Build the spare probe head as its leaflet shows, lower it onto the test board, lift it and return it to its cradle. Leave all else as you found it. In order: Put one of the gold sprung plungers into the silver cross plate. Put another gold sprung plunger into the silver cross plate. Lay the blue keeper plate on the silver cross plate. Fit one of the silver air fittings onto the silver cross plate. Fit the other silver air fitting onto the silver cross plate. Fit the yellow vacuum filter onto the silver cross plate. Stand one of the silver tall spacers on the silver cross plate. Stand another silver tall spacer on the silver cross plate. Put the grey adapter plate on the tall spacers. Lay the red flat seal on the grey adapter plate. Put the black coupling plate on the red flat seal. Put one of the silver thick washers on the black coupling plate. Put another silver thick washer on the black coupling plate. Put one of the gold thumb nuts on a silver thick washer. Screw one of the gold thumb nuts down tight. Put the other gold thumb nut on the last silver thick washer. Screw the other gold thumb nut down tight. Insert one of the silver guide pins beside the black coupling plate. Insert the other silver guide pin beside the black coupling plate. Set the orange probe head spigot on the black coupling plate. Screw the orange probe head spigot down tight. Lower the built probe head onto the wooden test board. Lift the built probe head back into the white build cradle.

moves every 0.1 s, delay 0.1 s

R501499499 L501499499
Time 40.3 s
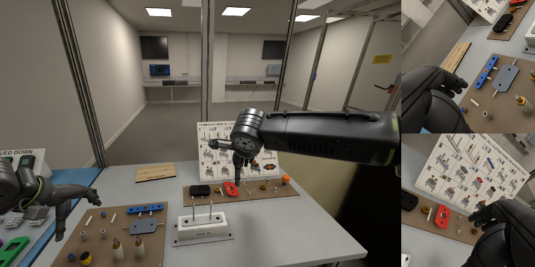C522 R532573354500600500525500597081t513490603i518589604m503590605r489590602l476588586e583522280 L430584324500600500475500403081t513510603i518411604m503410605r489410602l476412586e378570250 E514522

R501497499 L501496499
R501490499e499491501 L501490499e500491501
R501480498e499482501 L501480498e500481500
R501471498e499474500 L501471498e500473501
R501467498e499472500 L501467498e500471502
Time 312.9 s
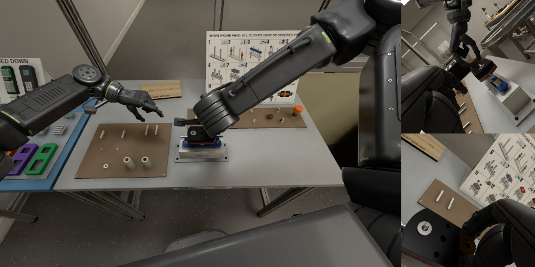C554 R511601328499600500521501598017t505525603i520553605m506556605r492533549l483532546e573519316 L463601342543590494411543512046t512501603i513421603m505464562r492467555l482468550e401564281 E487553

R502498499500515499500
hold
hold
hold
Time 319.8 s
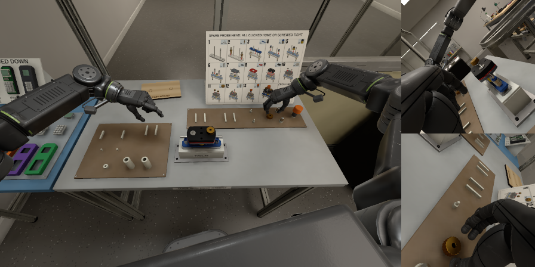C554 R581624373500600500400500507034t513516605i520563605m505563605r492534556l482533550e607556304 L463601342542590494410543512046t512501603i513421603m505464562r492467555l482468550e400564281 E487553

R496515496e495505504
R498513497e494503506
R499511498e494504506
hold
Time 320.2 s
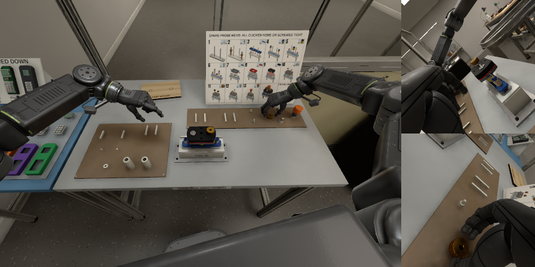C554 R580629372500600500400500507034t513516605i520563605m505563605r492534556l482533550e606557304 L463601342542590494410543512046t512501603i513421603m505464562r492467555l482468550e400564281 E487553

hold
hold
hold
Rt500504500i500498501m500497500
Rt500506500i500496501m500495500
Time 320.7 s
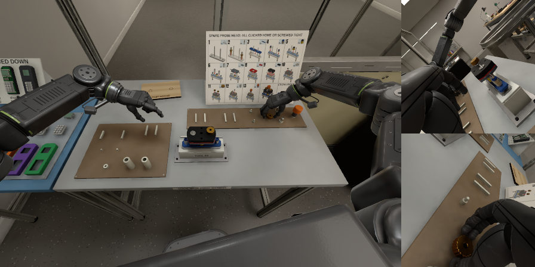C554 R580631372500600500400500506034t513516605i520563605m505563605r492534556l482533550e606558305 L463601342542590494410543512046t512501603i513421603m505464562r492467555l482468550e400564281 E487553

Ri500496500m500495500
Rt500505500i500494500m500495500
Rt500505500i500493500m500495500
Rt500502500m500495500
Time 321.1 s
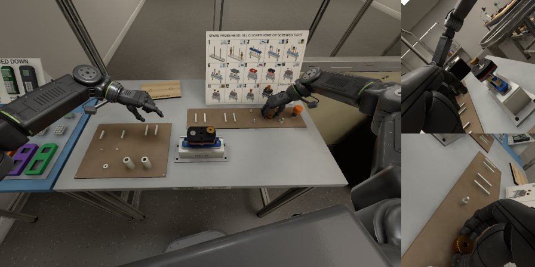C554 R580631372500600500400500506023t513522605i520558606m505557606r492534556l482533550e606558305 L463601342542590494410543512046t512501603i513421603m505464562r492467555l482468550e400564281 E487553

Rt500503499i500498499m500498499
Rt501512497i499495498m500495498r500500498l500500498
Rt502521493i499492497m500492496l501500498
Rt502522492i499490497m500491496r500500497
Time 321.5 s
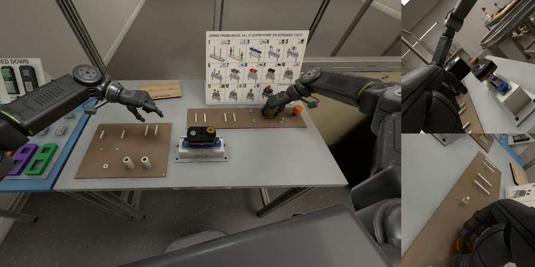C554 R580631372500600500400500507020t513523605i520555605m505555605r492534555l482533549e606558305 L463601342542590494410543512046t512501603i513421603m505464562r492467555l482468550e400564281 E487553

Rt502522493i499489497m500489496l501501498
Rr500500498l501500498
Rt502520493r500500498
Rr500500498l500500498
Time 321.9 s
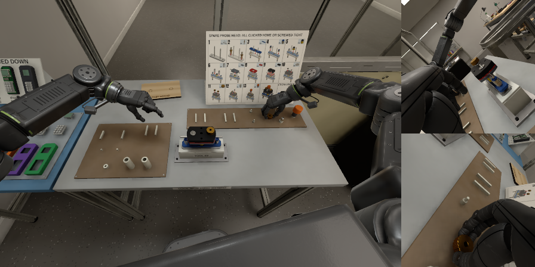C554 R580631372500600500400500506019t513524604i521555605m506555606r492534552l483533547e606558305 L463601342542590494410543512046t512501603i513421603m505464562r492467555l482468550e400564281 E487553

hold
Rr500500498l500500498
hold
Rr500500498l501499500
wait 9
R499494499
R499488498
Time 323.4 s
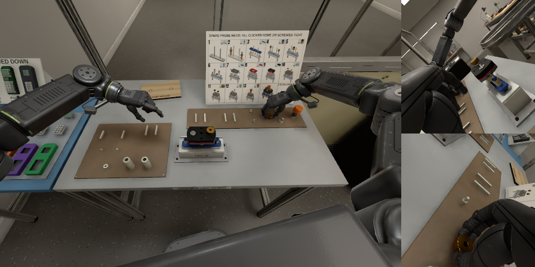C554 R580631372500600500400500506019t513524604i521555605m506555606r492534549l483532545e606558305 L463601342542590494410543512046t512501603i513421603m505464562r492467555l482468550e400564281 E487553

R497480498500497500500
R495474496500492500500
R489468493500486500500
R482464490500481500500
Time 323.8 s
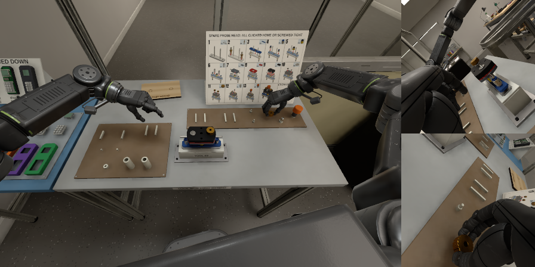C554 R579625371500600500400500502019t513524604i521555605m506555606r492534549l483532545e607556304 L463601342542590494410543512046t512501603i513421603m505464562r492467555l482468550e400564281 E487553

R472462484500478500500
R464461480500476500500e496482504 Le502501502
R457462476500476500500e496483504
R452464473499475500500e493483505
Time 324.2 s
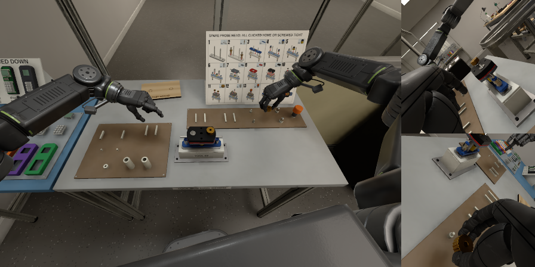C554 R570613367500600501402500478019t513524604i521555605m506555606r492534549l483532545e607552304 L463601342542590494410543512046t512501603i513421603m505464562r492467555l482468550e400564281 E487553

R449467471499476500500e490485509
R447471470499476500500e487487511
R445474470499476500500e484486512
R444476469499476501500e480486515
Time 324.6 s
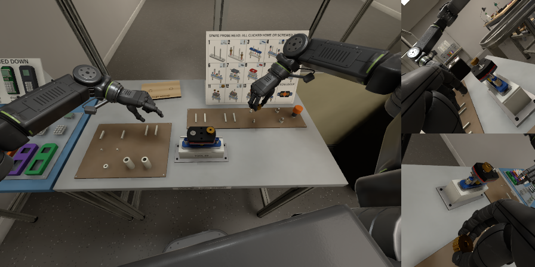C554 R554603358500600501412501453019t513524604i521555605m506555606r492534549l483532545e605546306 L463601342542590494410543512046t512501603i513421603m505464562r492467555l482468550e400564281 E487553

R443478469499475501500e475483517
R443480468500475501500e472482518
R443482468500476500500e467480519
R443484468500476500500e463482520
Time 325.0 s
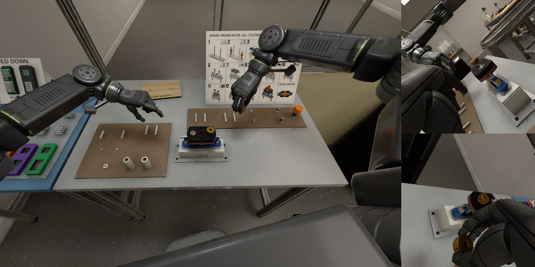C554 R537596349500600501428500431019t513524604i521555605m506555606r492534549l483532545e599541310 L463601342542590494410543512046t512501603i513421603m505464562r492467555l482468550e400564281 E487553

R443486468499476500500e458482520
R442487468499476501500e455484519
R444490468500476501500e452485518
R446493469500476501500e449484515
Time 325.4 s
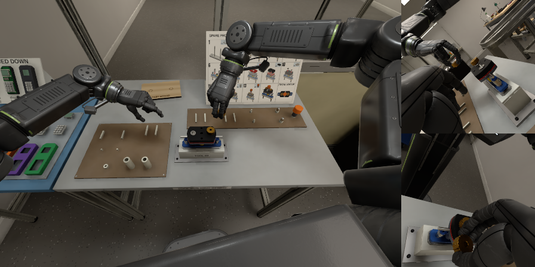C554 R518592339500600500449500414019t513524604i521555605m506555606r492534549l483532545e587534316 L463601342542590494410543512046t512501603i513421603m505464562r492467555l482468550e400564281 E487553

R451496472500476500500e447483512
R457500475500477500500e446483509
R466505480500480500500e454488506
R475510485500484501500e464496505
